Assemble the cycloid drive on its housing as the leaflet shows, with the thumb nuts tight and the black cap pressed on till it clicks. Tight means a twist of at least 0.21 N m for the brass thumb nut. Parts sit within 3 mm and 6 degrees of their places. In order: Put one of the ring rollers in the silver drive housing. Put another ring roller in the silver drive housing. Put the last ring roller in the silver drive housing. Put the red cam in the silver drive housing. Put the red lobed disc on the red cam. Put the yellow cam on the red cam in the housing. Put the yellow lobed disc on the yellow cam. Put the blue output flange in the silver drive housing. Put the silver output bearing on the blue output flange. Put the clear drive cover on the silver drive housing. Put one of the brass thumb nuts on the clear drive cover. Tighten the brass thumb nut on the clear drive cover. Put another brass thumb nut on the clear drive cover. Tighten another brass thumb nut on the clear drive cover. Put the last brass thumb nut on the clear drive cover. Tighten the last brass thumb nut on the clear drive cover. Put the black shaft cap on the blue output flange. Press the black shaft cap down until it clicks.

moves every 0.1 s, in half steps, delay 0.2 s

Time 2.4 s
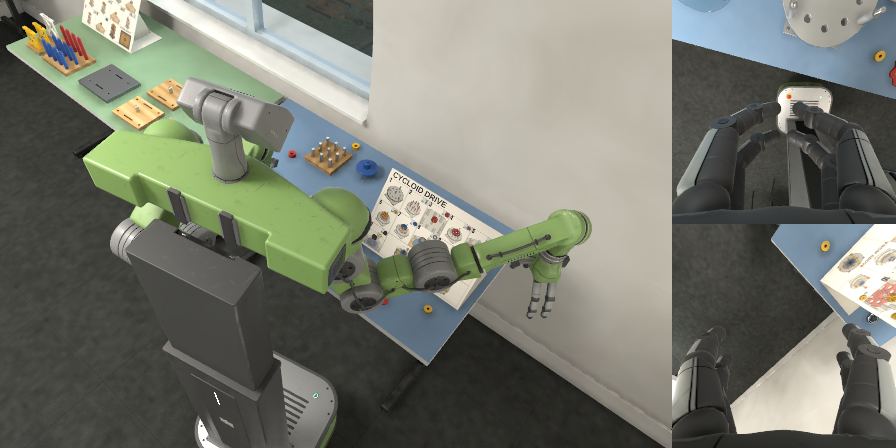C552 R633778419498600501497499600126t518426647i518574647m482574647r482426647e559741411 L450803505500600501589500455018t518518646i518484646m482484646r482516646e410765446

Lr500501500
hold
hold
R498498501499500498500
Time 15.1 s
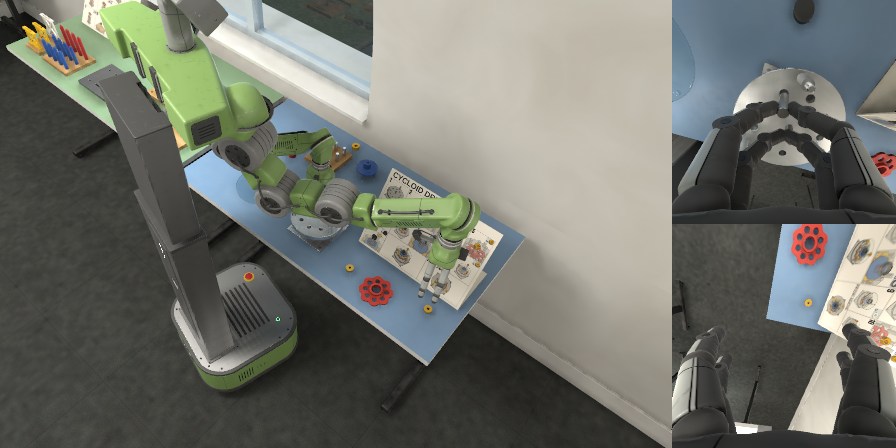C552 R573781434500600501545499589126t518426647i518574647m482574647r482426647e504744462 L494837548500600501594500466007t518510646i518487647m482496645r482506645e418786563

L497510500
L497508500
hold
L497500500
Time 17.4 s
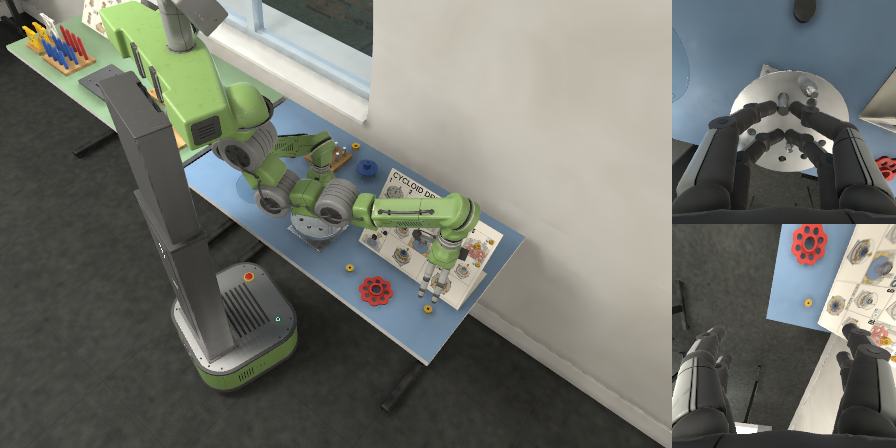C552 R573781434500600501545499589126t518426647i518574647m482574647r482426647e504744462 L494837548500600501594500466017t519516646i518483646m482491645r482511645e418786562

L497452562502496501500t500500501i500501501
L495476588500494503500i500501500m500498500r500502500
L495496605499492502500i500501500
L495508608500492500500m500499500
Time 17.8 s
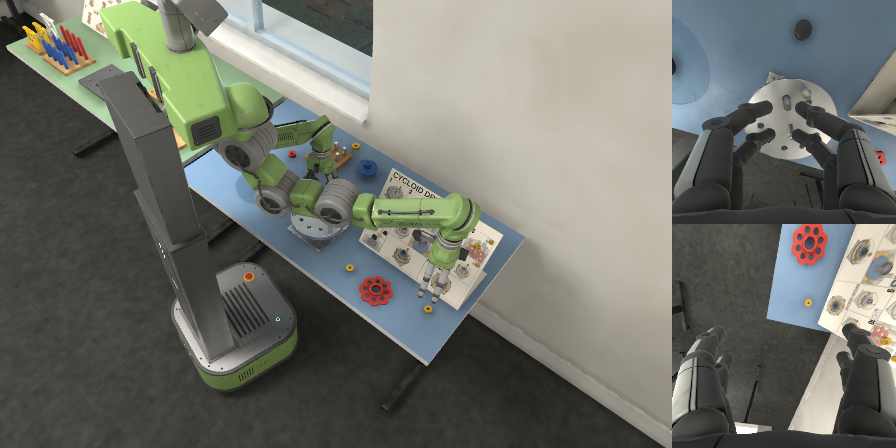C552 R573781434500600501545499589126t518426647i518574647m482574647r482426647e504744462 L494827557500600501595500468023t519519647i518480647m482482647r482518646e419782565

L498512605503492500500
L499512603503492500500
L499512606503492500500
L498514608501492498500
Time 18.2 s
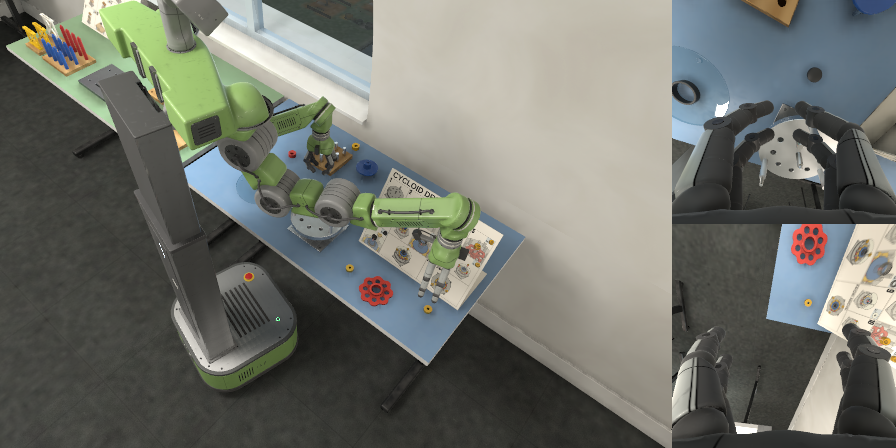C552 R573781434500600501545499589126t518426647i518574647m482574647r482426647e504744462 L494829580500600500596500474023t519519647i518480647m482481647r482519646e419782572

L499518606500490500500
L500526602502490501500
L500536594503492500500
L498550568
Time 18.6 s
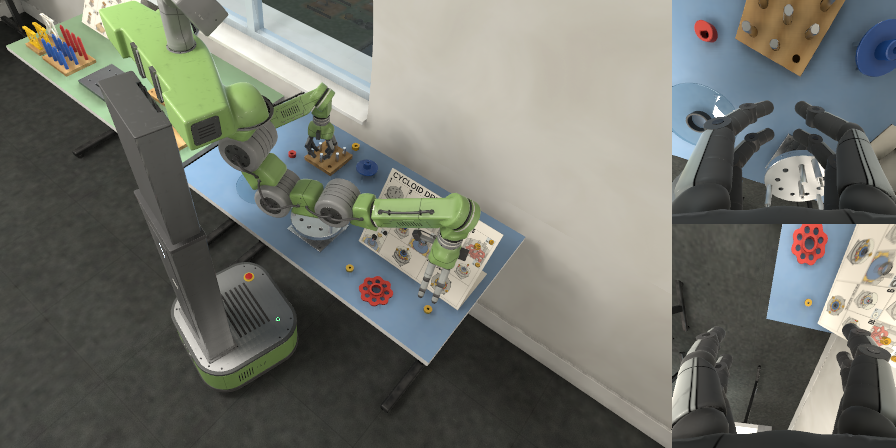C552 R573781434500600501545499589126t518426647i518574647m482574647r482426647e504744461 L494832602499600500598501480023t519519647i518480647m482481647r482519646e423781579

L495560541501498498500
L494556515
L496544499
L498524496
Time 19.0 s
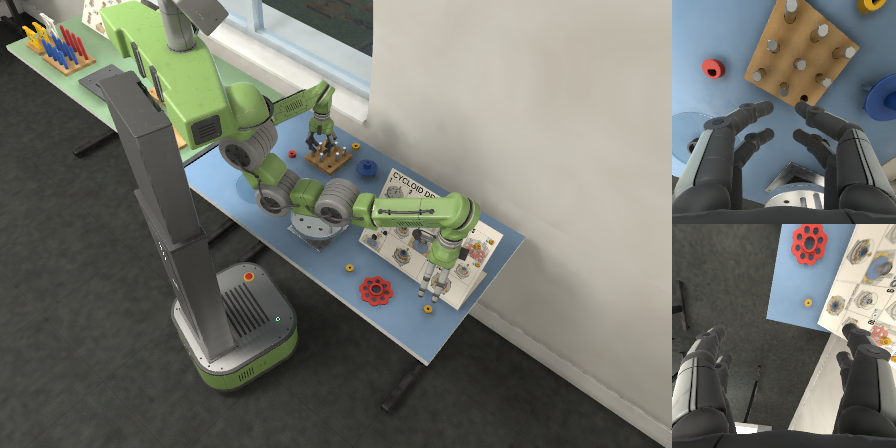C552 R573781434500600501545499589126t518426647i518574647m482574647r482426647e504744461 L494843615499600500599501483023t519519647i518480647m482481647r482519646e425783583

hold
hold
hold
L498512499
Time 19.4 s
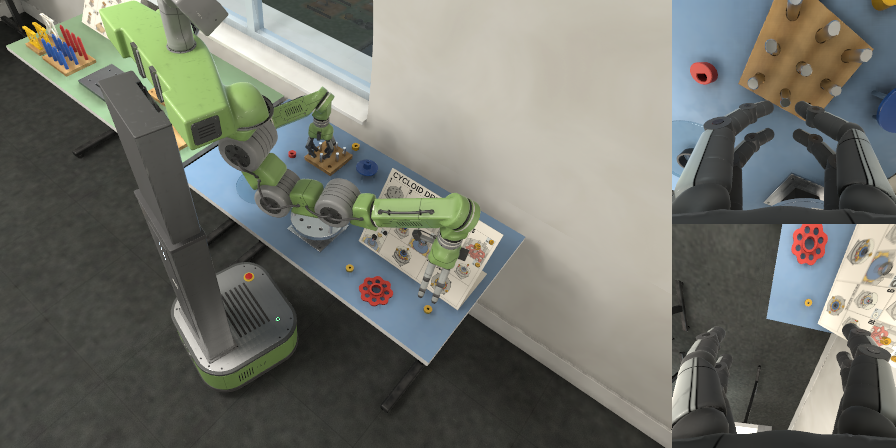C552 R573781434500600501545499589126t518426647i518574647m482574647r482426647e504744461 L494848615500600501599501483023t519519647i518480647m482481647r482519646e424784583

L498524499
L498528499
L498524499
L497514500
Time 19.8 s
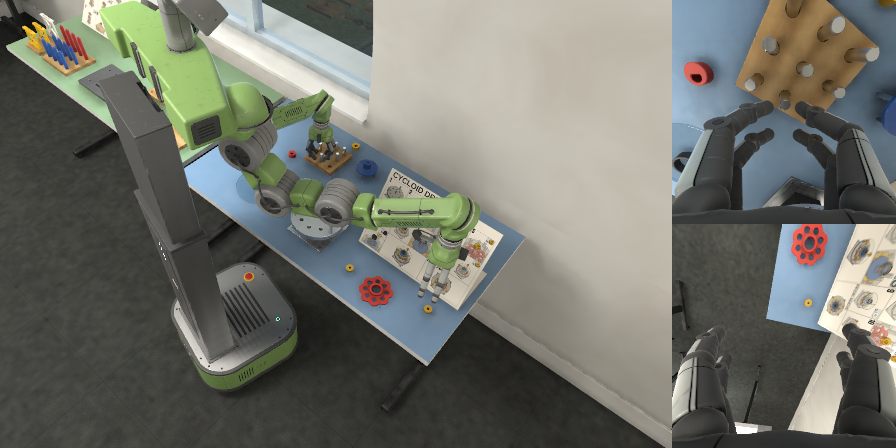C552 R573781434500600501545499589126t518426647i518574647m482574647r482426647e504744461 L494853615499600500599501483023t519519647i518480647m482481647r482519646e424785583

L497508500
hold
hold
hold
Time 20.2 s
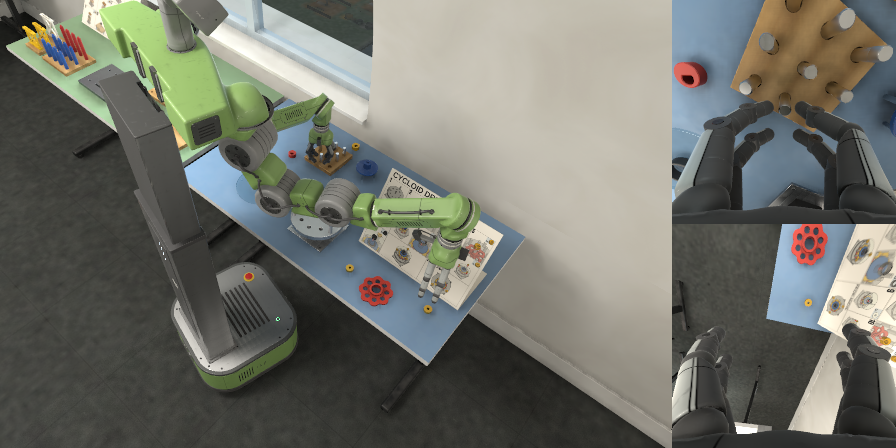C552 R573781434500600501545499589126t518426647i518574647m482574647r482426647e504744461 L494854615500600501599501483023t519519647i518480647m482481647r482519646e425786583

Lt500495500i500505500m500505500r500496500
hold
Lt500495500i500505500m500505500r500496500
Lt500495500i500505500m500505500r500496500
Lt500495500i500505500m500505500r500496500
Lt500500499i500501500m500505500r500496501
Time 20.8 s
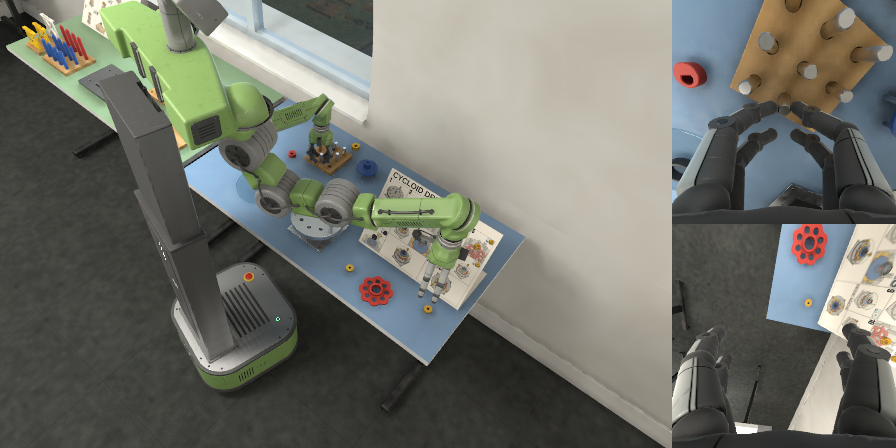C552 R573781434500600501545499589126t518426647i518574647m482574647r482426647e504744461 L494854615500600501599501483013t519514647i518485647m482486647r482515646e424786583

Li500500499m500505500r500496500
Lt500500499m500505500r500495500
Lm500505500r500494500
Lt499500500r500495500
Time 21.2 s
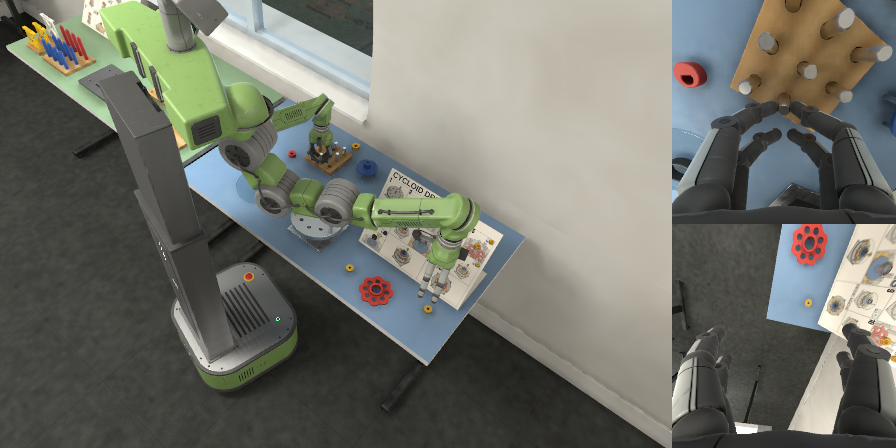C552 R573781434500600501545499589126t518426647i518574647m482574647r482426647e504744461 L494855615500600501599501483012t519514646i518485647m482492647r482510647e424786583

Lt500496499i500507498m500506497r500494497
Lt500486494i500520491m500520489r500481489
Lt500478488i500532482m500531479r500470480
L497494500t500476486i500534479m500533476r500468477
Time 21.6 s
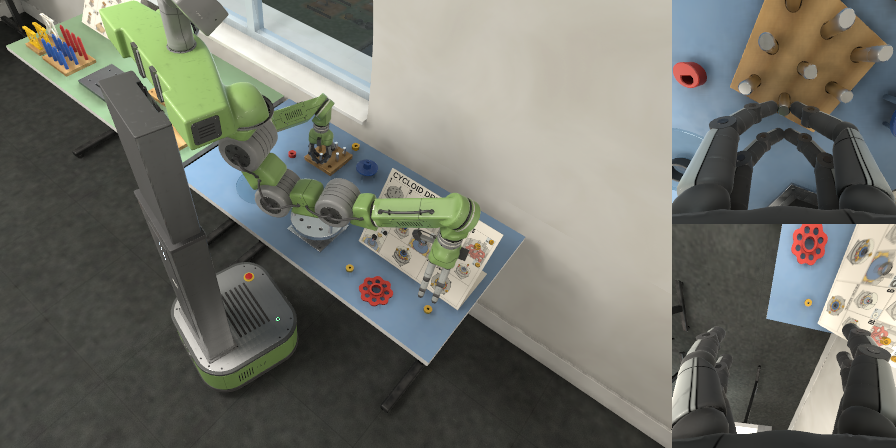C552 R573781434500600501545499589126t518426647i518574647m482574647r482426647e504744461 L494855615500600501599501483009t518512646i518487646m482495646r482506646e424786583

L497484500t500476487m500533477r500468478
L498468499
L499448492
L495434474500498500500i500534480
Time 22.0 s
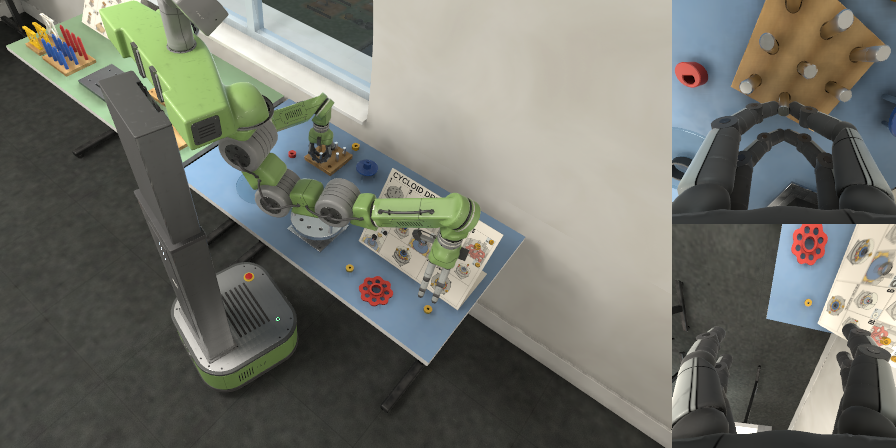C552 R573781434500600501545499589126t518426647i518574647m482574647r482426647e504744461 L494852615500600501599500483007t518511645i518488646m482496645r482505645e424785582

L486426448500496500500
L482428427500494500500
L481436414499492502500
L480444409499490502500
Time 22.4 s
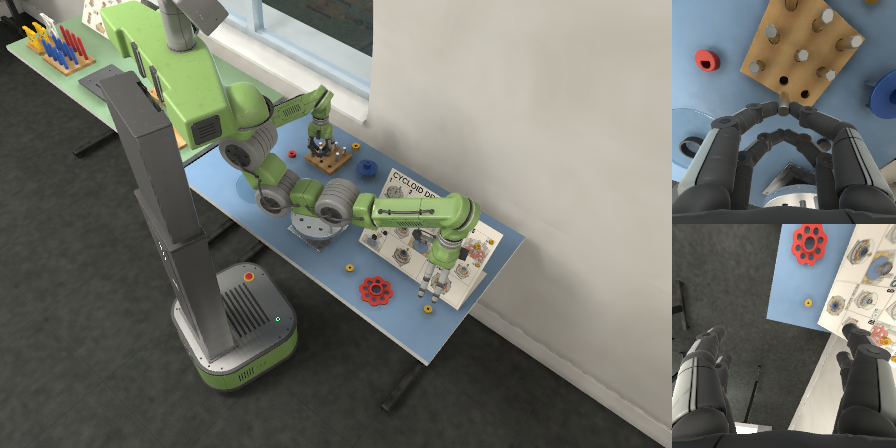C552 R573781434500600501545499589126t518426647i518574647m482574647r482426647e504744461 L492837605501600501599499486007t518511645i518488646m482496645r482505645e420784578

L481446407499490502500
L481450404499490502500
L480456399499490502500
L480462396499490502500
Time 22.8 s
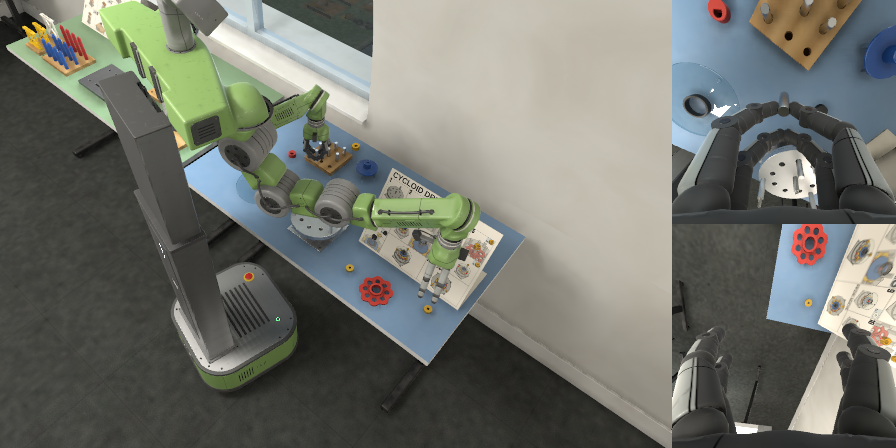C552 R573781434500600501545499589126t518426647i518574647m482574647r482426647e504744461 L489826588501600502600499492007t518511645i518488646m482496645r482505645e415782571

L480468396499490502500
L479474393496490502500
L478482392497492500500
L479488393499492502500
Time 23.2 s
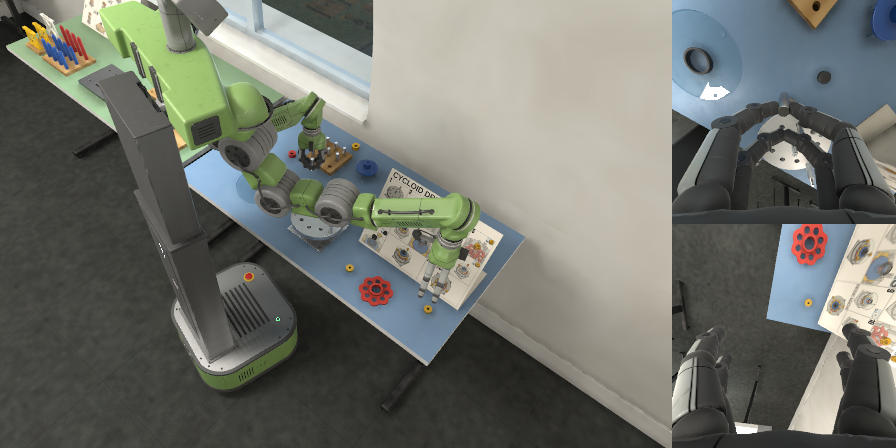C552 R573781434500600501545499589126t518426647i518574647m482574647r482426647e504744462 L486819566500600502600500499007t518511645i518488646m482496645r482505645e411780566

L480490391499490502500
L481496394497490500500
L478508397497492500500
L482526417
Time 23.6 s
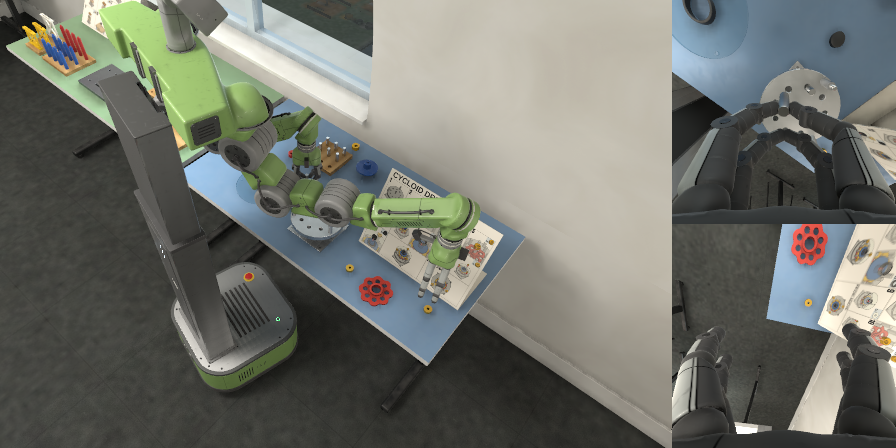C552 R573781434500600501545499589126t518426647i518574647m482574647r482426647e504744462 L482817541500600502600500507007t518511645i518488646m482496645r482505645e411780561

L488544449
L492560474
L493570490
L494564498
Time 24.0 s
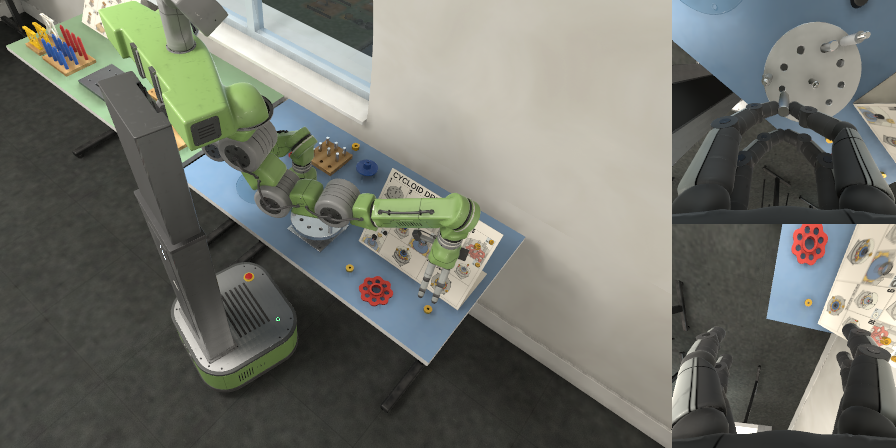C552 R573781433500600501545499589126t518426647i518574647m482574647r482426647e504744462 L479824528499600501600501508007t518511645i518488646m482496645r482505645e412787558

L496548502
L496530502
hold
hold
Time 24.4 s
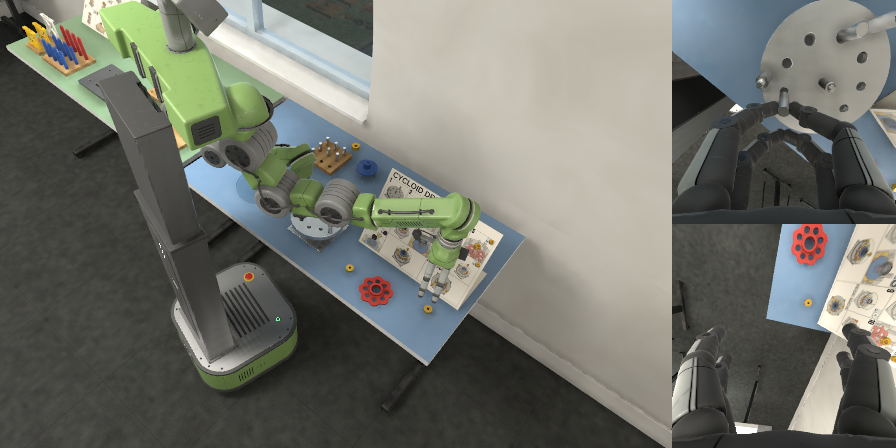C552 R573781434500600501545499589126t518426647i518574647m482574647r482426647e504744462 L479836528499600501600501508007t518511645i518488646m482496645r482505645e410792559

hold
hold
L498504503
L496508505
L496508502
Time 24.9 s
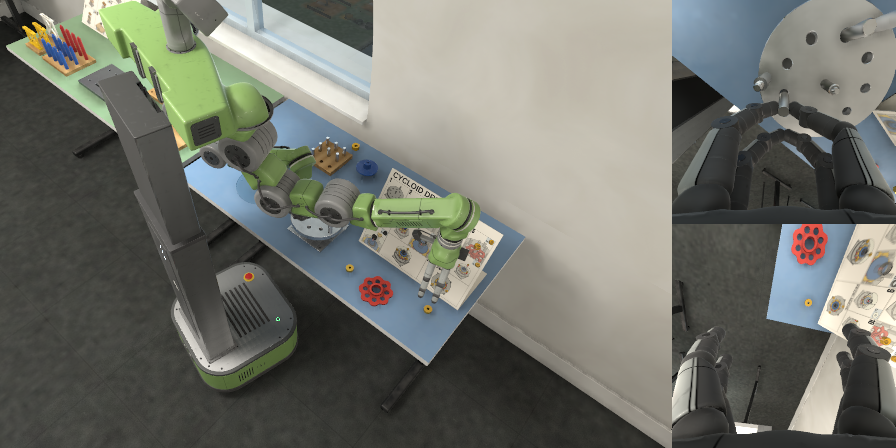C552 R573781434500600501545499589126t518426647i518574647m482574647r482426647e504744462 L479837528500600501600500508007t518511645i518488646m482496645r482505645e409792559

L497508500
hold
hold
hold
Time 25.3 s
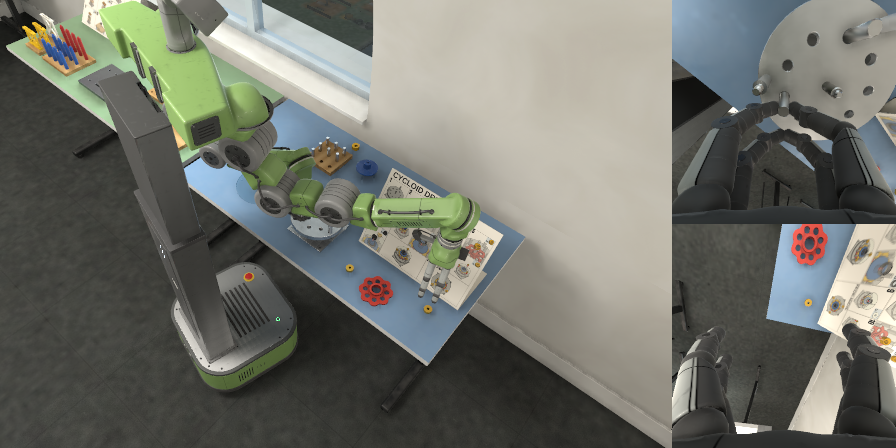C552 R573781434500600501545499589126t518426647i518574647m482574647r482426647e504744462 L479839528499600501600501508007t518511645i518488646m482496645r482505645e409792560

L497504500
L497510498
L498510499
L498508499
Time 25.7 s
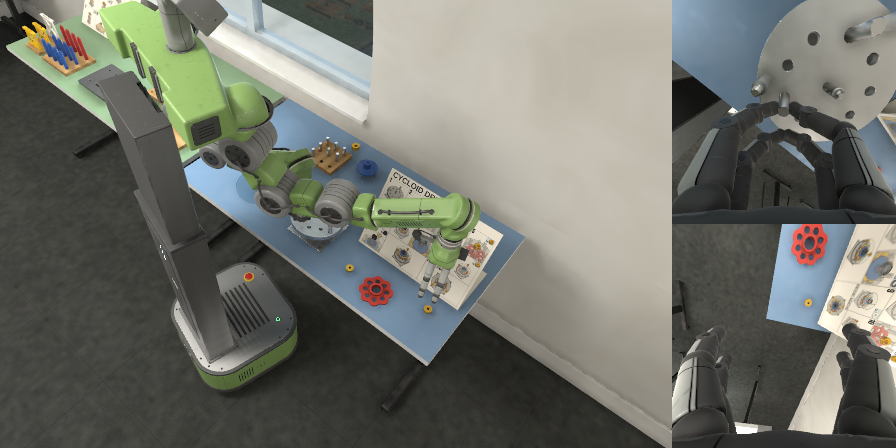C552 R573781434500600501545499589126t518426647i518574647m482574647r482426647e504744462 L478840528499600501600501508007t518511645i518488646m482496645r482505645e409793560

hold
hold
hold
L497498500500498500500t500488495i500519492m500518491r500482491
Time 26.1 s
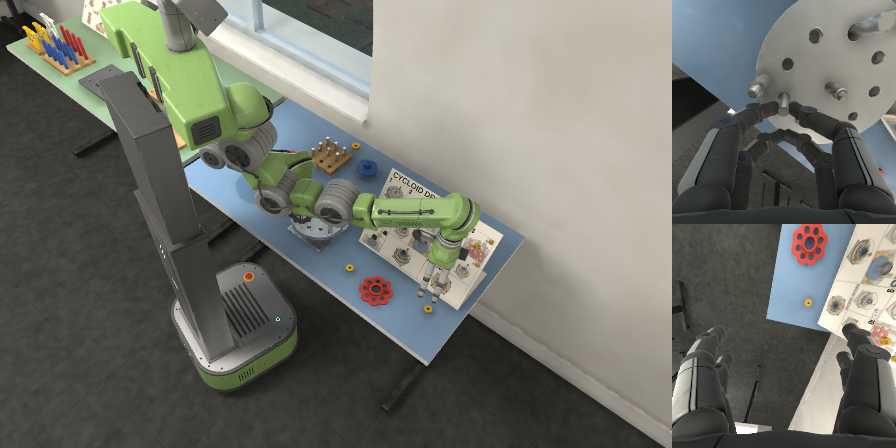C552 R573781434500600501545499589126t518426647i518574647m482574647r482426647e504744462 L479841528499600501600501508007t518511645i518488646m482496645r482505645e409793560

Lt500499500i500501500m500501500r500499500
Lt500501500i500499500m500499500r500501500
L496498502t500501499i500499499m500499499r500501499
L496488502t500502499i500499499m500499499r500501499
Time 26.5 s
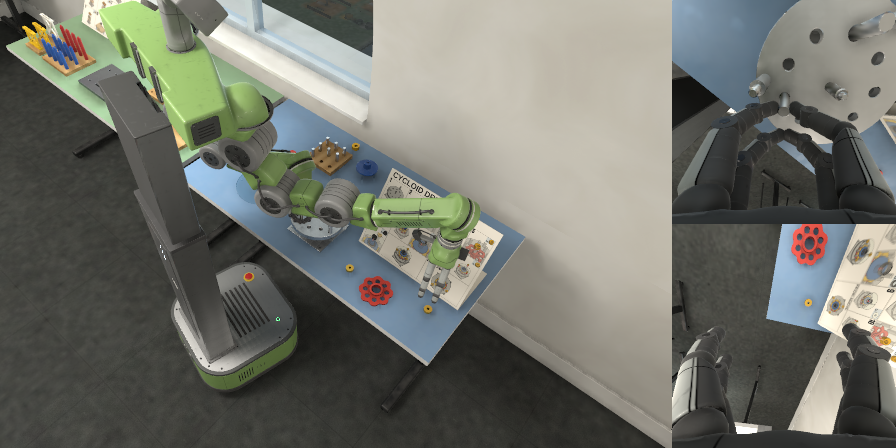C552 R573781434500600501545499589126t518426647i518574647m482574647r482426647e504744462 L479841528499600501600501509011t518513646i518486646m482494646r482508646e409793560

L499474502t500502500i500498500m500498500r500502500
L499448502t500507500i500494500m500490500r500510500
L499430512t500506501i500495501m500489501r500510501
L503432540t500503501i500497501m500490501r500508501
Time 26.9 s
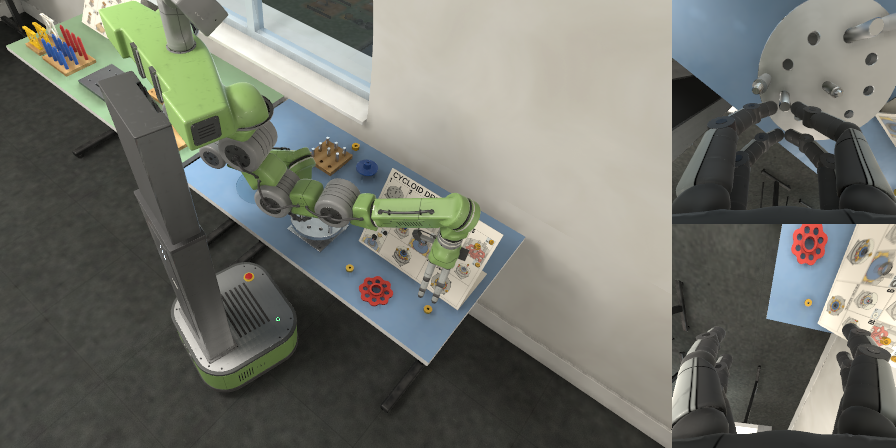C552 R573781434500600501545499589126t518426647i518574647m482574647r482426647e504744462 L479835528500600501600500509017t518516646i518483646m482491646r482511646e409791559

L508446570r500504501
L510462594
L510474604
L508484608r500501500
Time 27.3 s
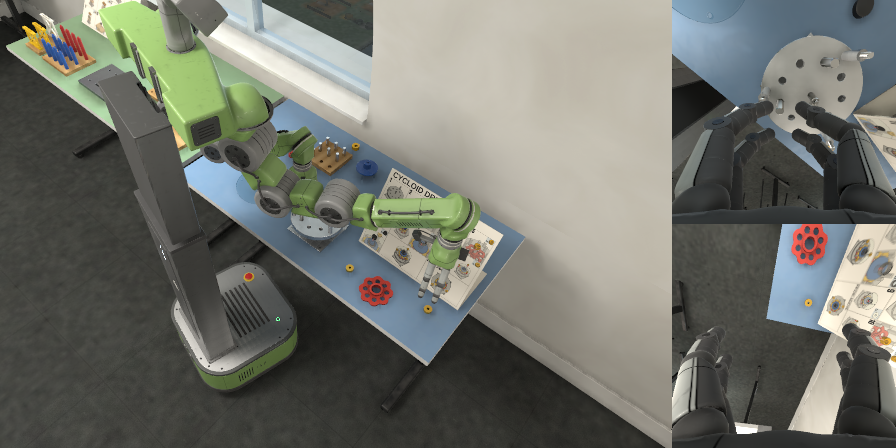C552 R573781434500600501545499589126t518426647i518574647m482574647r482426647e504744462 L481823544500600500600500509023t518519647i518480647m482481647r482518647e410786562

L507492609
L506500614
L506502616
L509506616
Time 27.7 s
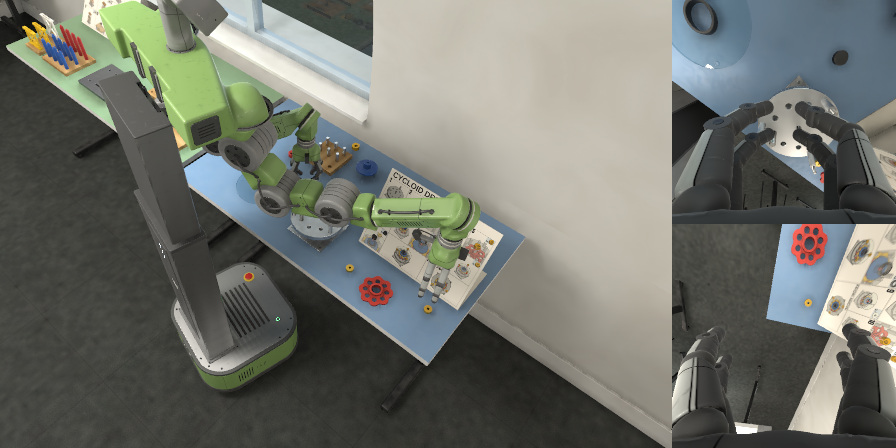C552 R573781434500600501545499589126t518426647i518574647m482574647r482426647e504744462 L483822564499600500600501509023t518519647i518480647m482481647r482519647e409783567

L512512613
L512518613
L509520613
L504526610
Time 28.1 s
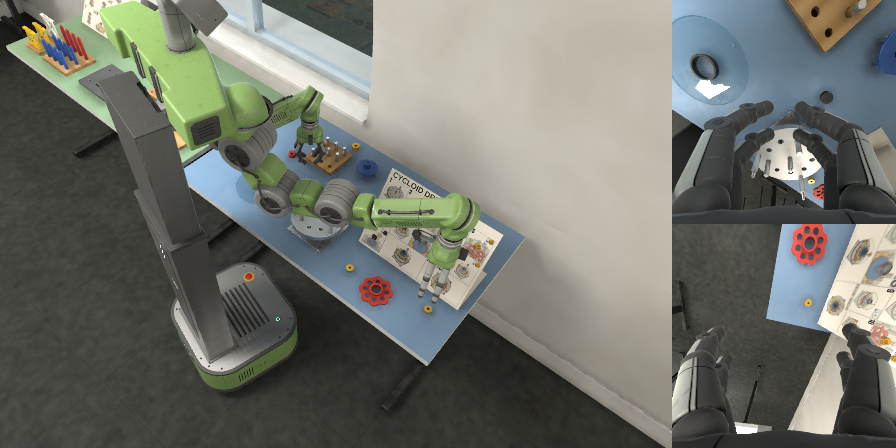C552 R573781434500600501545499589126t518426647i518574647m482574647r482426647e504744462 L486825591499600500600501509023t518519647i518480647m482481647r482519647e413783572

L500532604
L500540602
L502548596
L502562576
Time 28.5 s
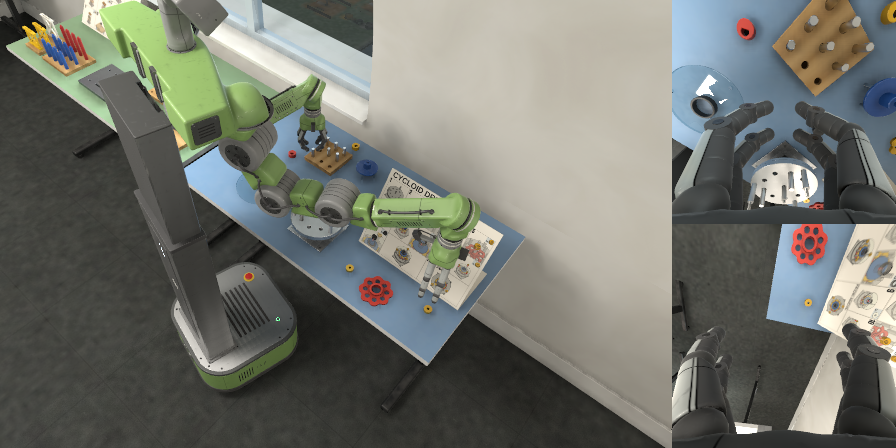C552 R573781434500600501545499589126t518426647i518574647m482574647r482426647e504744461 L486832613499600500600501509023t518519647i518480647m482481647r482519647e418784579

L501570550
L499564524
L498548509
L499524502
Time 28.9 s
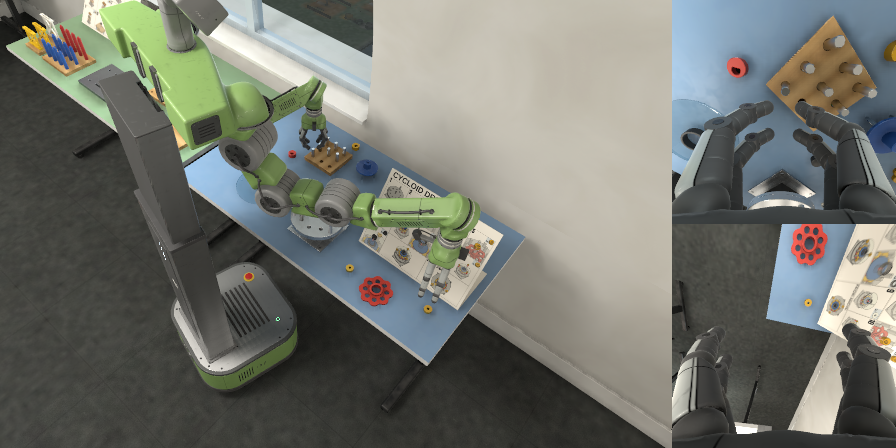C552 R573781434500600501545499589126t518426647i518574647m482574647r482426647e504744461 L487845622498600500600502509023t518519647i518480647m482481647r482519647e421786584

L497508500
hold
hold
L499514502
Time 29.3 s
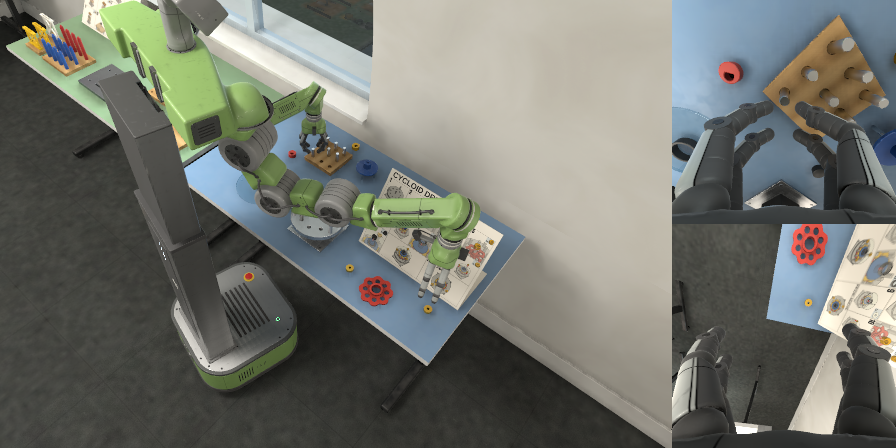C552 R573781434500600501545499589126t518426647i518574647m482574647r482426647e504744461 L487848622499600501600501509023t518519647i518480647m482481647r482519647e420787584

L497528500
L497530500
L498522499
L498514499
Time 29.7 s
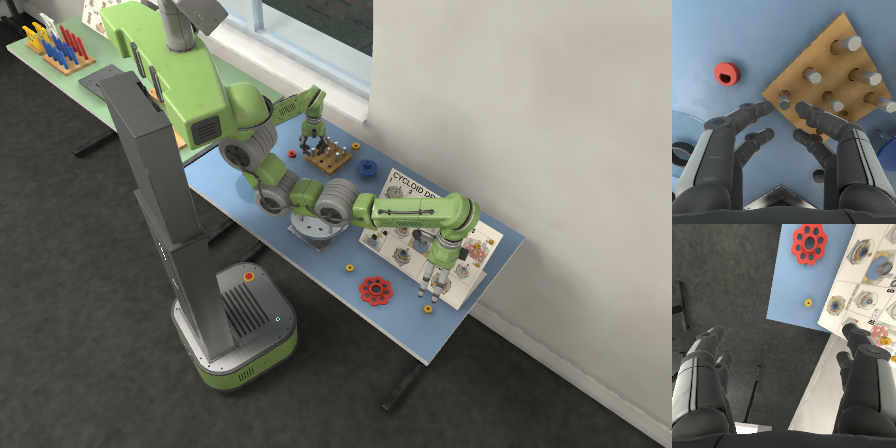C552 R573781434500600501545499589126t518426647i518574647m482574647r482426647e504744461 L487852622499600500600501509023t518519647i518480647m482481647r482519647e420788584

L497508500
L497502500
hold
hold
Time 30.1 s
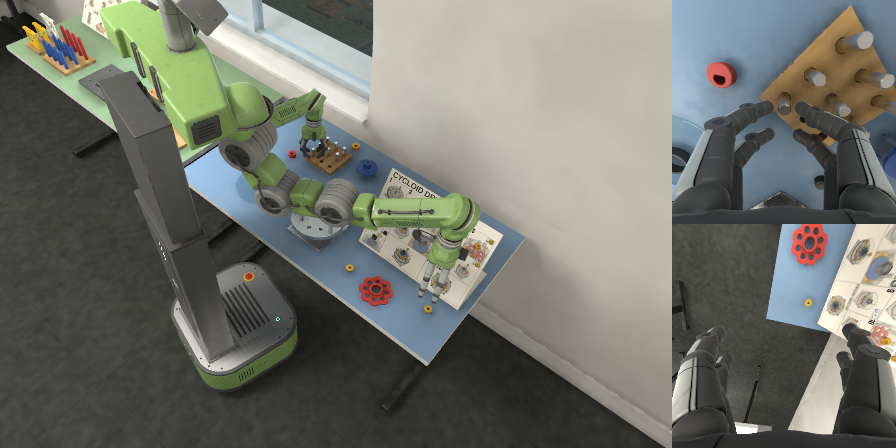C552 R573781434500600501545499589126t518426647i518574647m482574647r482426647e504744461 L487855622499600501600501509023t518519647i518480647m482481647r482519647e420788584

hold
hold
L498500503
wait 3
Lt500495500i500505500m500505500r500495500
hold
Lt500495500i500506500m500506500r500495500
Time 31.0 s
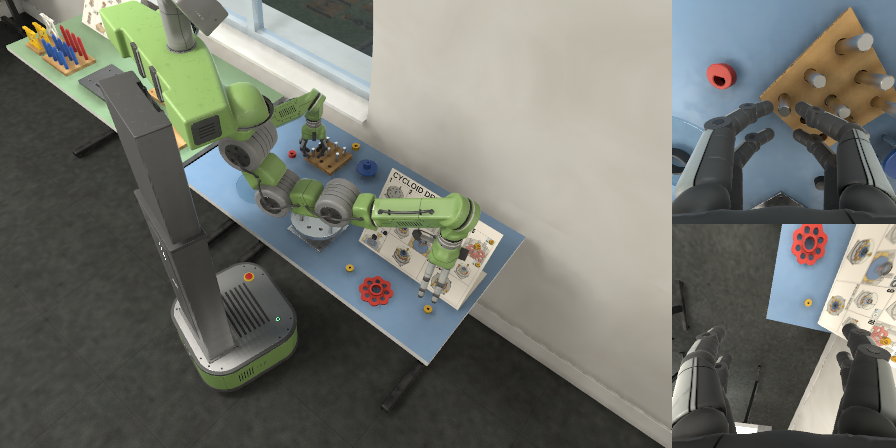C552 R573781434500600501545499589126t518426647i518574647m482574647r482426647e504744461 L487855622499600501600501509021t518518647i518481647m482482647r482518647e420788584

Lt500495500i500506500m500506500r500495500
Lt500495500i500506500m500506500r500495500
Lt500500499i500501500m500506500r500495500
Lt500501499m500506500r500495500
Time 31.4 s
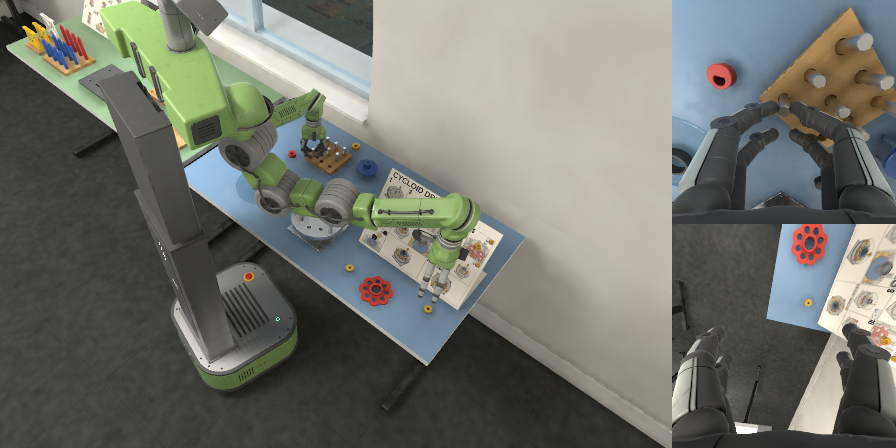C552 R573781434500600501545499589126t518426647i518574647m482574647r482426647e504744461 L487855622499600501600501509011t518513647i518486648m482489647r482512647e420788584

Lm500505500r500495500
Li500501499r500495500
Lt500490496i500516493m500513493r500487493
Lt500481491i500529485m500526483r500475484
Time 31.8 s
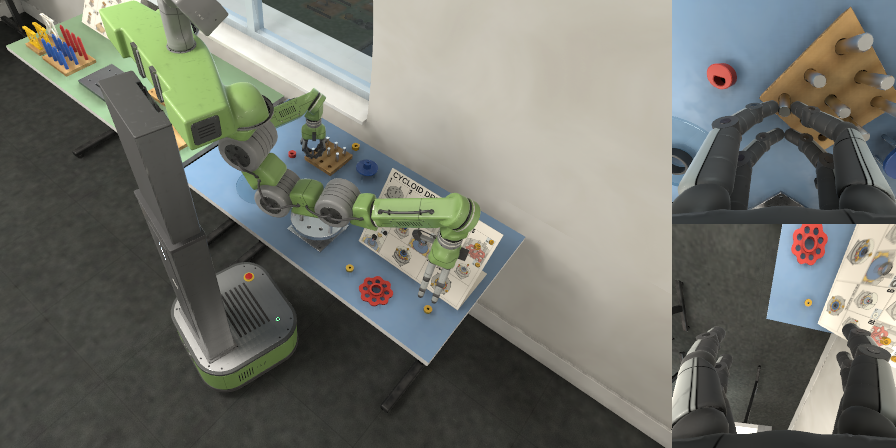C552 R573781434500600501545499589126t518426647i518574647m482574647r482426647e504744461 L487855622499600501600501509012t518515647i518486647m482494647r482508647e420788584

Lt500474486i500536478m500534475r500467476
Lm500533477r500468478
L497492500
L497482500t500476487
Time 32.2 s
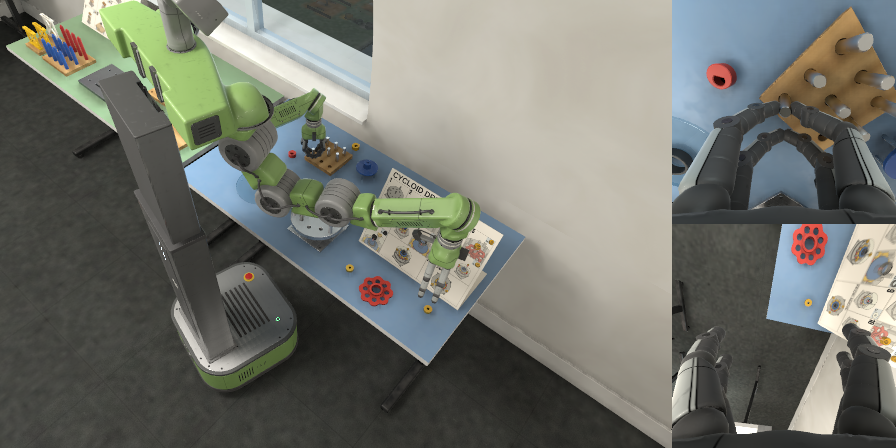C552 R573781434500600501545499589126t518426647i518574647m482574647r482426647e504744461 L487855622499600501600501509007t518512646i518489646m482496646r482505645e420788584

L500464497t500478489i500531482m500529481r500472482
L503446492t500485493i500523489m500521488r500480489
L508434472t500488495i500518492m500517491r500484492
L513432438500498500500t500485493i500522489m500520488r500481489
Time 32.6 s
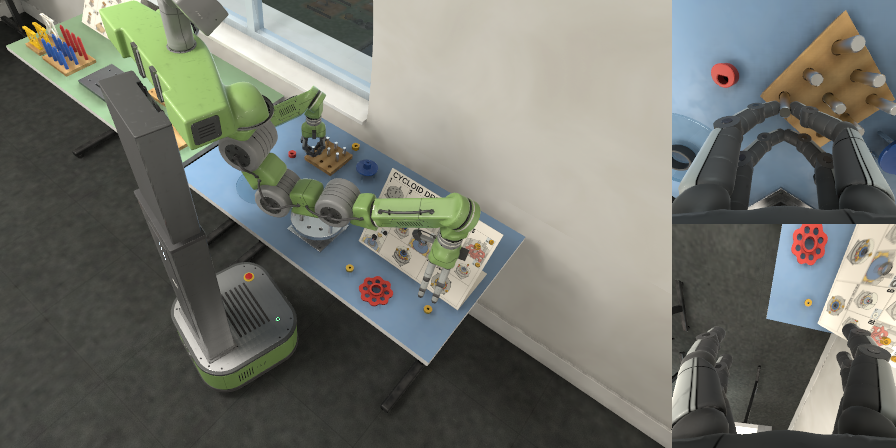C552 R573781434500600501545499589126t518426647i518574647m482574647r482426647e504744461 L487850622500600501600500509007t519512646i518489646m482496646r482506645e420787584

L518438411t500482492i500526487m500524486r500477487
L521444401499496502500t500480490i500529484m500527483r500474484
L521452397499496502500t500478488i500532481m500530480r500471481
L522460395t500476486i500535478m500532477r500468478
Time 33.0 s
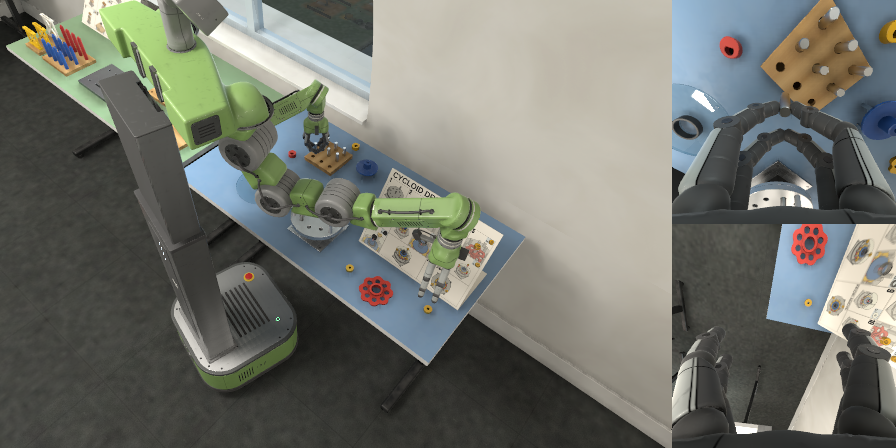C552 R573781434500600501545499589126t518426647i518574647m482574647r482426647e504744461 L492835605500600501599500511007t519512646i518489646m482496646r482506645e420785578

L522464395497496500500
L518466397t500476487
L515468399498496499500
L515468399500496500500
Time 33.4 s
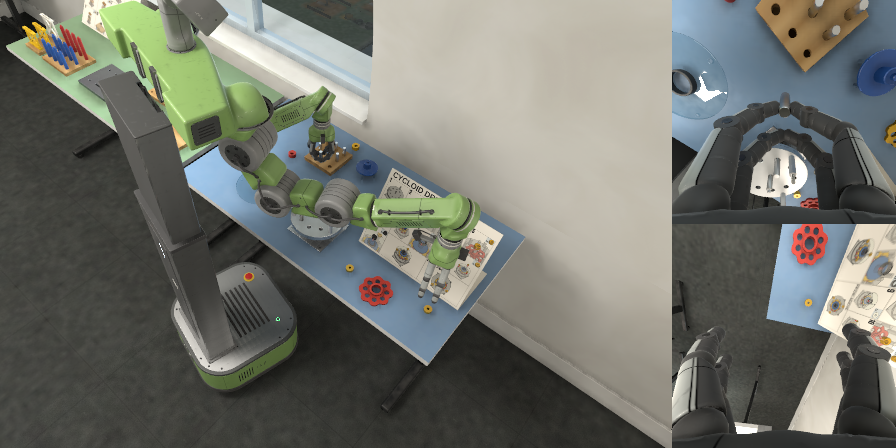C552 R573781434500600501545499589126t518426647i518574647m482574647r482426647e504744462 L497827583500600501599500513007t519512645i518489646m482496645r482506645e422783572

L516468397
L520466395497498500500
L521472397497496500500e531478468
L523482398e535480466
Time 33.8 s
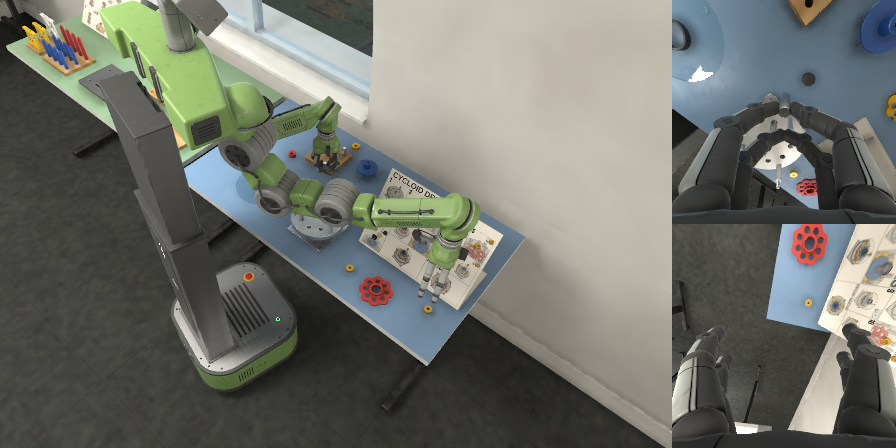C552 R573781434500600501545499589126t518426647i518574647m482574647r482426647e504744462 L500821564499600502599500515007t519512645i518489646m482496645r482506645e426780565

L520504415e527492470
L511534444
L506558472
L502572491
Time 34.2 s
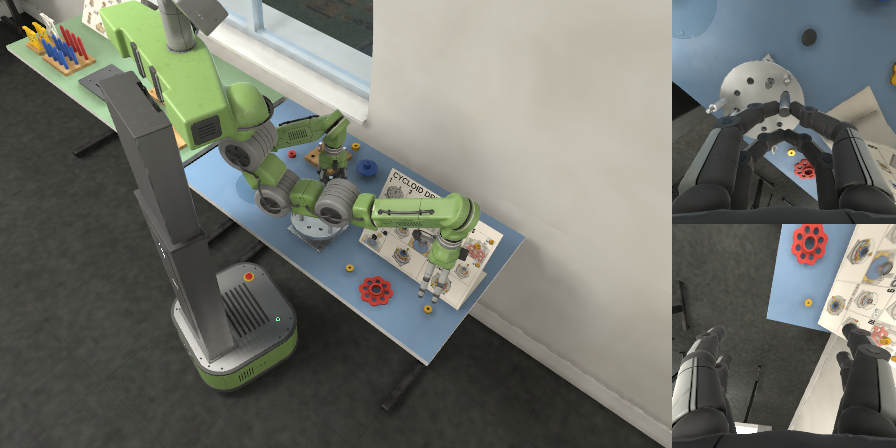C552 R573781434500600501545499589126t518426647i518574647m482574647r482426647e504744462 L505820544499600501599501517007t519512645i518489646m482496645r482506645e432779559

L497570500
L496554502
L497532500
hold
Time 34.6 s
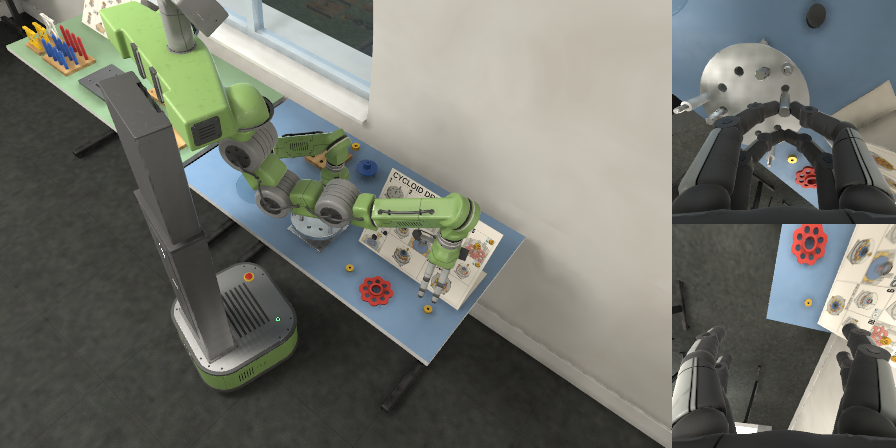C552 R573781434500600501545499589126t518426647i518574647m482574647r482426647e504744462 L506834542498600501599501517007t519512645i518489646m482496645r482506645e431784559

hold
L498498503
hold
hold
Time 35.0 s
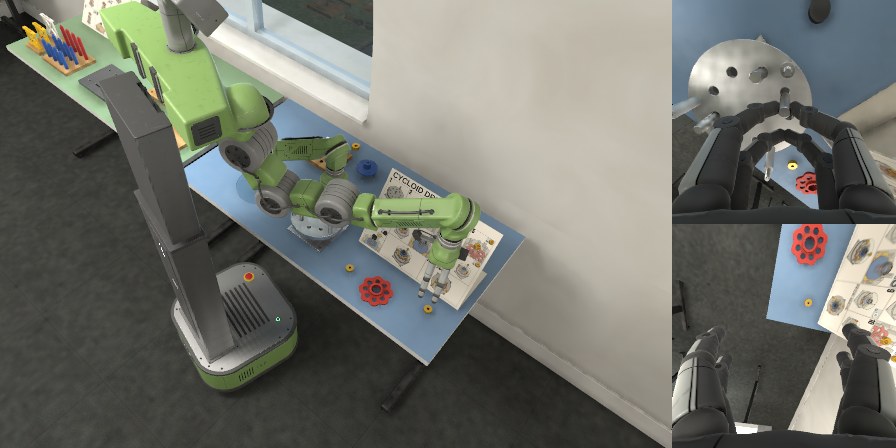C552 R573781434500600501545499589126t518426647i518574647m482574647r482426647e504744462 L506837542499600501599501517007t519512645i518489646m482496645r482506645e430785559

L498502503
L498504506
L496504505
L496504502
